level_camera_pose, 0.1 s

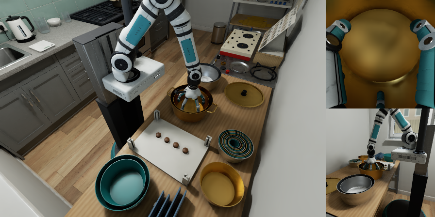R 155 782 749, -1 100 0, 73 0 69, 155, tips 0 -85 147, 81 -26 147, 50 69 147, -50 69 147, -81 -26 147. Base. Camera 835, -2 74 67, 100 3 0
R539696437499600500573500569155t500500500i500500500m500500500r500500500l500500500 B500500500

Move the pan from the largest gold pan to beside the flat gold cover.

R539697437500600500573500569154
